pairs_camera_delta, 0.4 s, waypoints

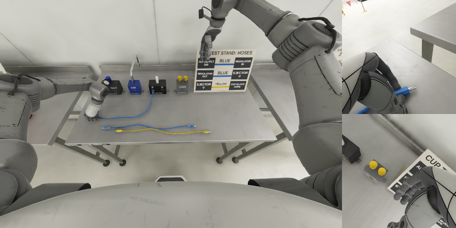R 187 -303 621, 3 91 42, -6 -41 91, 43, tips 14 21 134, 25 80 135, 7 80 135, -11 81 131. L -538 14 796, -34 35 87, 33 -83 46, 0, tips 18 -40 121, 19 -64 121, 7 -47 77, -11 -43 69. Base. Camera 1507, 0 -57 -83

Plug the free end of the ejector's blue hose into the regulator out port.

R: position x=-1 y=+0 z=+0 rotation rx=-0.1 ry=+0.0 rz=+0.0 thumb thumb_x=+0 thumb_y=+0 thumb_z=+0 index index_x=+0 index_y=-1 index_z=+0 middle middle_x=+0 middle_y=-1 middle_z=+0 ring ring_x=+0 ring_y=-1 ring_z=+0 | L: position x=+14 y=-23 z=-34 rotation rx=+0.5 ry=+1.6 rz=+2.2 thumb thumb_x=+3 thumb_y=-30 thumb_z=-16 index index_x=+6 index_y=+27 index_z=-17 middle middle_x=+0 middle_y=+0 middle_z=-4 ring ring_x=+0 ring_y=+0 ring_z=-5 | base forward=+0 left=+0 turn_left=+0.0
